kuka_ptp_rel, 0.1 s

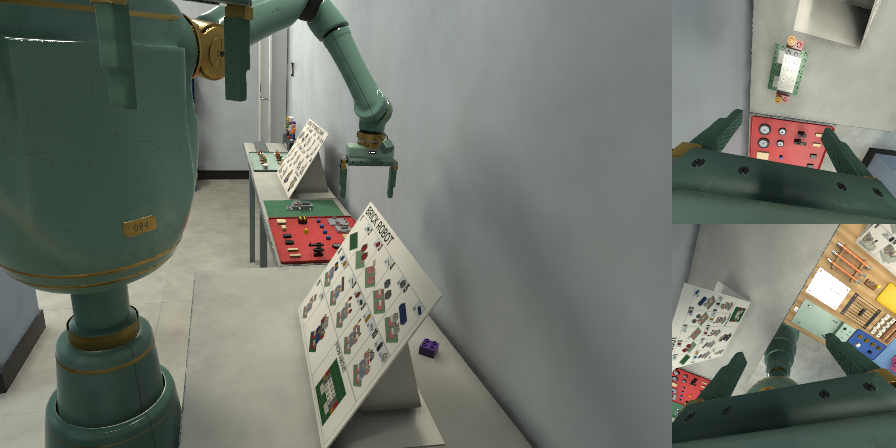R joints 126 30 -105 90 -99 114 -160, 451 -147 528, 0 0 -100, 0 -100 0, 110. L joints -4 117 -47 106 124 -40 -44, 237 579 238, 0 0 -100, -74 -68 0, 110. Torso joints 475. Base. Camera 797 -432 567, -51 79 -34, 83 55 6

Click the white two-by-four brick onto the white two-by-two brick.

END
